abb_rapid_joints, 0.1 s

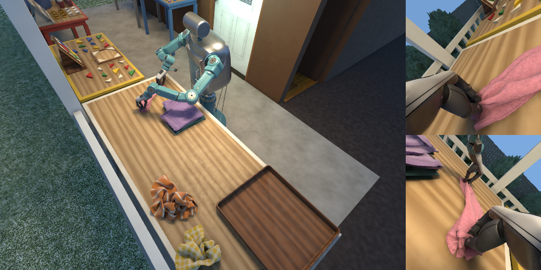R joints 63 27 -70 130 24 -99 68, 440 -48 835, 3 1 -100, 97 23 3, 0, tips 15 36 125, 20 51 126, 7 51 125. L joints 72 28 -57 79 49 -64 17, 661 144 827, 2 0 -100, -91 42 -2, 1, tips 14 -34 125, 22 -50 125, 4 -51 126. Torso joints 214. Base. Camera 820 1421 1970, -31 -56 -77, -90 44 4
T_ROB_R: MoveAbsJ [62.5,27.1,-70.0,130.3,23.5,-99.3,67.9], vmax, fine, tool0;
T_ROB_R: g_MoveTo 0.0;
T_ROB_R: Set_thumb [14.9,36.4,124.7];
T_ROB_R: Set_index [19.6,51.2,125.8];
T_ROB_R: Set_middle [6.8,51.1,125.2];
T_ROB_L: MoveAbsJ [71.5,28.2,-56.5,79.3,49.1,-64.1,17.0], vmax, fine, tool0;
T_ROB_L: g_MoveTo 1.3;
T_ROB_L: Set_thumb [14.2,-34.3,125.1];
T_ROB_L: Set_index [22.0,-49.8,125.5];
T_ROB_L: Set_middle [4.3,-51.4,126.1];
Set_torso [213.9];
Set_base [0.0,0.0,0.0];

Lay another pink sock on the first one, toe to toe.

T_ROB_R: g_MoveTo 48.0;
T_ROB_R: Set_thumb [14.7,12.6,124.6];
T_ROB_R: Set_index [21.5,79.6,126.3];
T_ROB_R: Set_middle [4.9,80.8,125.7];
T_ROB_L: g_MoveTo 47.3;
T_ROB_L: Set_thumb [15.4,-12.9,124.5];
T_ROB_L: Set_index [22.1,-79.7,126.5];
T_ROB_L: Set_middle [3.9,-77.1,125.7];
